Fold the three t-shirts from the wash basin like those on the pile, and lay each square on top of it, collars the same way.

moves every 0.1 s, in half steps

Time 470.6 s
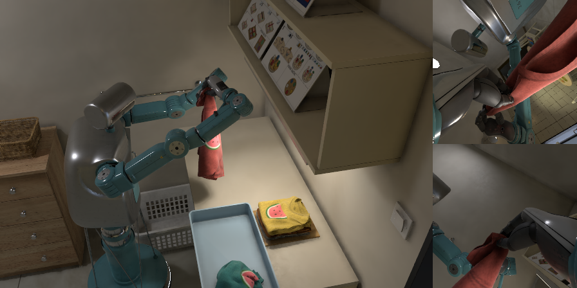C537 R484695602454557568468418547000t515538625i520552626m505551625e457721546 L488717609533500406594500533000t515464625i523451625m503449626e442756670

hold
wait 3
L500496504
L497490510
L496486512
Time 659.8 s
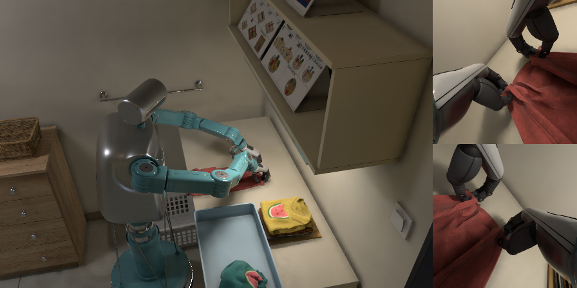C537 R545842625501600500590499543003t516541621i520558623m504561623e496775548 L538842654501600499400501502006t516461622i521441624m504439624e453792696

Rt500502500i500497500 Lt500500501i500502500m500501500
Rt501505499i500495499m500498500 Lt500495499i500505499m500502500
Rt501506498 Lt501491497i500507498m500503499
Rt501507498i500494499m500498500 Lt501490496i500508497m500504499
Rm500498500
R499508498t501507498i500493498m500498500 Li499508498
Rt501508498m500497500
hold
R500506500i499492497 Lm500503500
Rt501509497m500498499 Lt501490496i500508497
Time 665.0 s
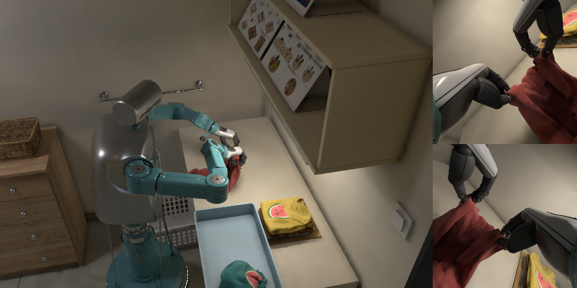C537 R515807617524596512586473544000t516543622i521557624m504556624e489762527 L509807648526596499404526504002t516460623i521442625m504443624e433786710

B451499500
B458498500
B472499500
B489500500
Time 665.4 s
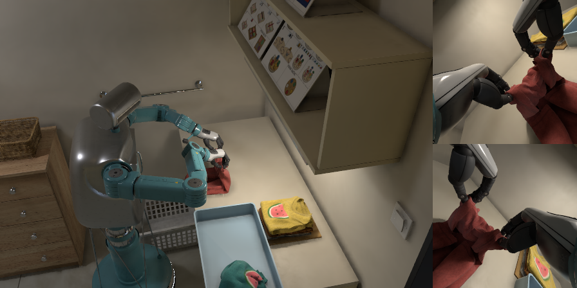C537 R497806613524596512586473544000t516543622i521557624m504556624e472761523 L491806644527596499404527504002t516460623i521442625m504443624e416786705

hold
hold
hold
hold
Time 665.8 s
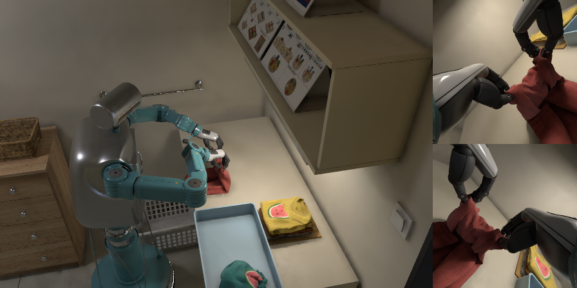C537 R497806613524596512586473544000t516543622i521557624m504556624e472762523 L491806644527596499404527504002t516460623i521442625m504443624e416786706

L500500500
hold
hold
hold
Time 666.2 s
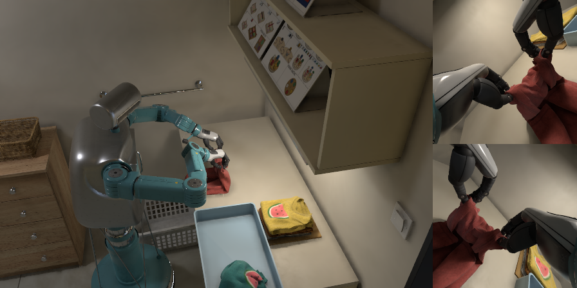C537 R497806613524596512586473544000t516543622i521557624m504556624e472762523 L491806644527596499404527504002t516460623i521442625m504443624e416786705

R486506497505496491500 L483506500498502490500
R469510493508492484500 L468512502499506481500
R459514489511490480500 L458516502497506477500
R461516490511490480500 L457516500497506477500
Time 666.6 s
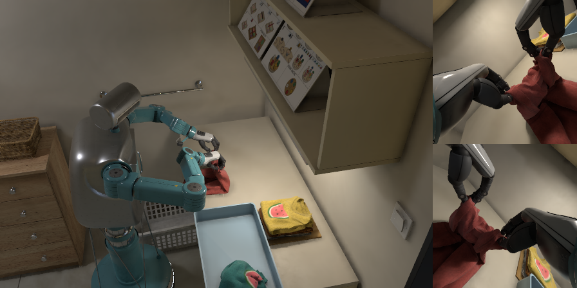C537 R493807612530594517582465545000t516543622i521557624m504556624e471765519 L487808644535594498407535507002t516460623i521442625m504443624e408789709

R465518488511490480500 L459518499497506477500
R466518490511490480500e490528480 L461518500497506477500
R467520492510494483500 L463520500498506479500
R470522495507498486500 L466524496498502484500
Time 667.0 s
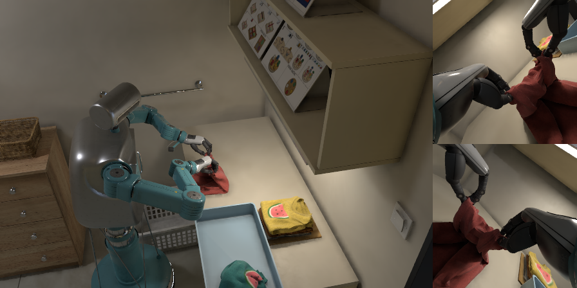C537 R486811611542587527573450547000t516543622i521557624m504556624e468772515 L479811644550587494414550509002t516460623i521442625m504443624e396793713

R472524494508500488500i499491497 L470526495498500486500
R472526494508500488500 L474526493498500486500
R474528493508500488500 L474528493498500486500
R472530494508500488500m500498499 L472528494498500486500
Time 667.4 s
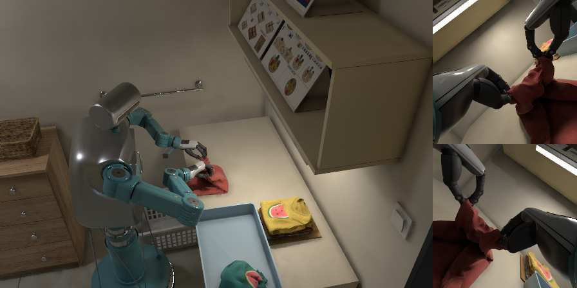C537 R480816609550580533567440544000t515543622i520557625m504556624e466780515 L472817643560580493421560509002t516460623i521442625m504443624e387797713

R472530494508500488500e489534504 L472528494498500486500
R472528494508500488500 L472528494498500486500e466514496
R474528495506500489500i500490497 L474530495499500487500
R474530495506500489500 L477530496499500487500
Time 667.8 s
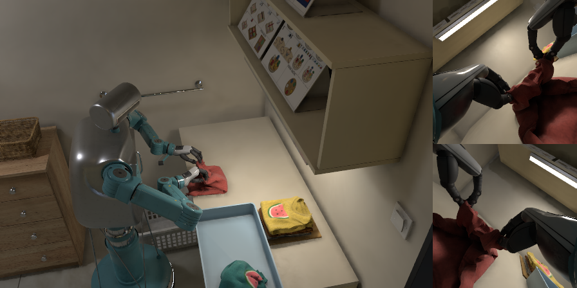C537 R474822608557573537561432540000t515543622i520557625m504555623e463787516 L467822642568573492427568509002t516459623i521442625m504443624e380801712

R477532496507500491500 L479530496497500488500
R479532496507500491500t501511496 L479532496497500488500
R481532497506500489500 L480530497498500486500
R481530497506500489500 L481530497499500487500
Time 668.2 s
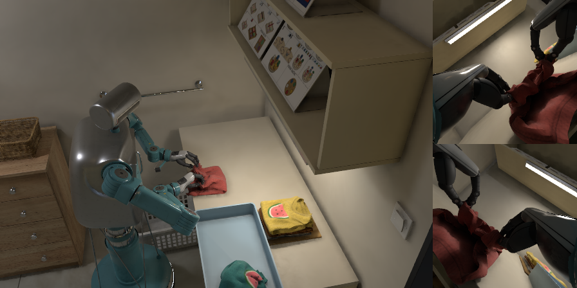C537 R470828608562567541556426537000t515543622i521556625m504555623e460795517 L463828641574566491434575508002t516459623i521442625m504443624e373804710

R484530498507500491500e487522510 L483530496500500489500
R488528496506500493500 L486530497498500490500
R493520499502500495500 L491520499
R497508499
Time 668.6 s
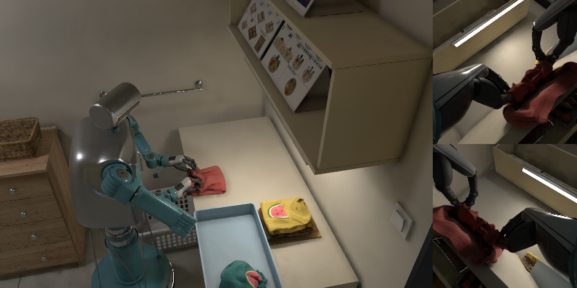C537 R467834607566562543552421534000t515543622i521556625m504555623e457799518 L460834640578561490439579507002t516459623i521442625m504443624e370806707

R500500500500500500500
hold
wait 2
R502500499
L503498503
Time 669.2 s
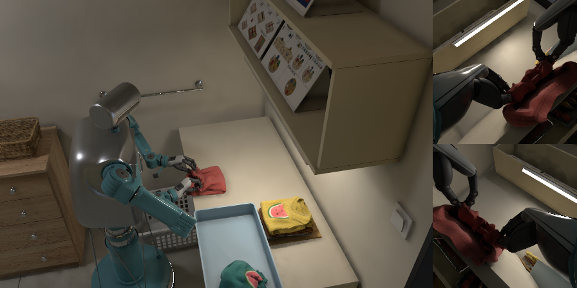C537 R467834607566562543552421534000t515543622i521556625m504555623e457799518 L460834640578561490439579507002t516459623i521442625m504443624e370806707

R503500501
R503500501
hold
hold
R497500499 L497500499
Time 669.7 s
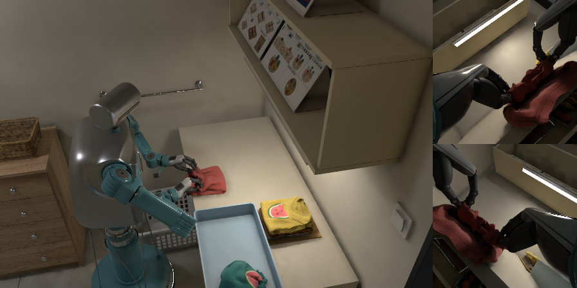C537 R468834607566562543552421534000t515543622i521556625m504555623e457799518 L460834641578561490439579507002t516459623i521442625m504443624e370806708

R497498497t501506498i500493497m500499500 L495500498t500492497i499507497m500502499
R490498496t500494501i500503499m500507501 L490498497t499505500i500498499m500495500
R484496493t500491502i500503500m500505502 L487496499t499507501i500497500m500496501
R482492492t500485502i500510500m500510501 L482492499t499514502i500491501m500491501
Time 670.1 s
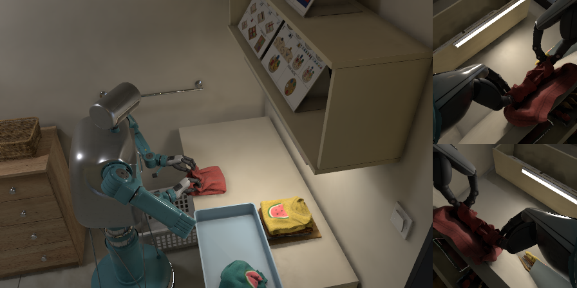C537 R465833606566562543552421534007t515537623i521559625m504560625e457799517 L458833640578561490439579507010t516464623i521440625m504439625e369806708

R484486492t500491502i500505501m500503501 L485488500503500501500t499509502i500495501m500496501
R496476495496500506500t500491500i500508500m500507500e511486496 L496478501503500507500t500510501i500492500m500493500
R511470500492500512500t500498500i500502500m500502500 L510470504502498514500t500502500i500499500m500499500
R524466506489500515500t500493500i500507500m500507500 L522466506501498519500t500505500i500494500m500494500
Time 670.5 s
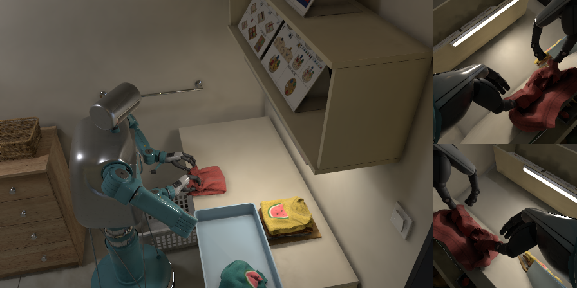C537 R465828605562567541556426537023t515528624i521566625m504566625e458797516 L458828641574567492434574507026t515474625i521433625m504433625e369804710

R531468507488500518500t500490500i500509500m500509500 L530468505502500521500t500508500i500492500m500492500
R539476510486502523500t500491500e525454498 L538474504503500525500e552484511
R546484514483504528500t500499500i500501500m500501500 L543484506504498531500t500501500i499500500m499500500
R549490515482504529500t500497500i500502500m500502500 L550490506503498535500t500503500i500498500m500498500
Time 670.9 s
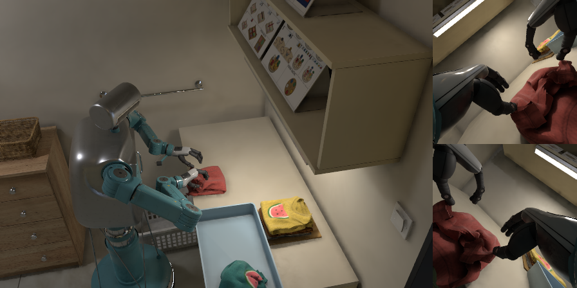C537 R473824607550581532568441543038t515520624i521573625m504573625e463788516 L466824642560580494420560508038t515480625i521427625m504427625e379801711

R549494515482504529500i500502500m500502500 L552494505502498538500t500501500
R551494514482504531500e523450514 L553494504502498538500t500503500
R552494516482506531500 L554496506504498537500t500501500
R552496516480506532500 L552500505503498535500t500501500i500499500m500499500
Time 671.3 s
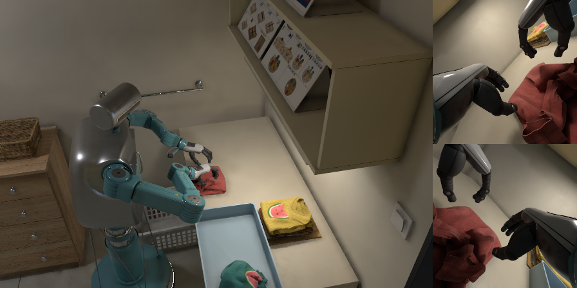C537 R483824610532593518580463547043t515518624i521576625m504576625e468779519 L476824644537593497407537508042t515482625i521424625m504425625e395798710

R549502515480504532500 L549502504502498536500
R544506513484504530500 L545506504501498534500
R539512512487504527500e508472525 L541510505502500532500e555478482
R537516511486502525500 L536514505503500529500
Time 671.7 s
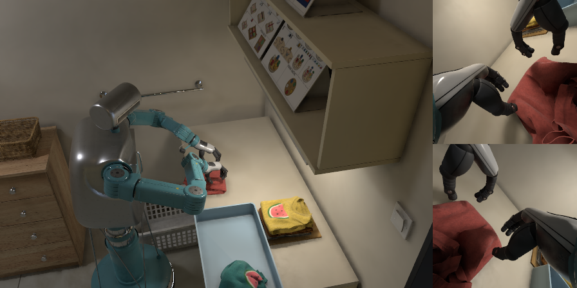C537 R491825612514599508587484547043t515518624i521576625m504576625e470772524 L484825644516599499402516508043t515482625i521424625m504424625e409794706

R537518511486502525500 L535516505502500527500
R534522510486504525500 L534520504502500527500
R530524510488504524500 L530524505502500527500
R519528505493502514500 L521530504500500517500
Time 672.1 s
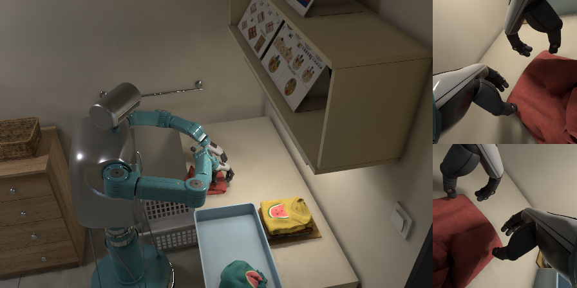C537 R498830614494600497589506546043t515518624i521576625m504576625e471770531 L490830646494600501401494508043t515482625i521424625m504424625e418792700

R512532502 L512534502
R504538500500500500500 L504540500
R502538499 L503538501
R500526500 L500526500
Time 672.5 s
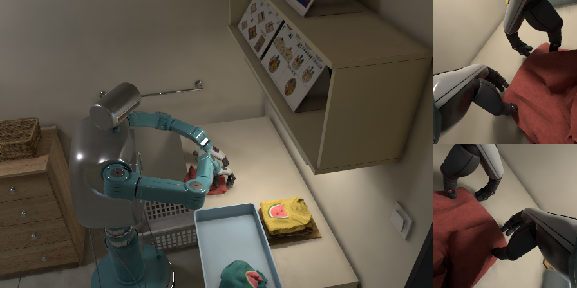C537 R499838614493600497589507546043t515518624i521576625m504576625e470774532 L491838646493600501401493508043t515482625i521424625m504424625e418794698

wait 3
Lt500501499
hold
hold
R497506499 L500504500t501501500
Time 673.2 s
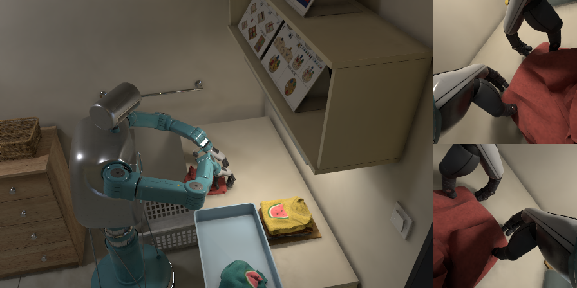C537 R499838614494600497589507546043t515518624i521576625m504576625e470775533 L491838646493600501401493508044t515483624i521424625m504424625e417795698

R496512500 L499508498501500502500
L499508498
hold
R500502500
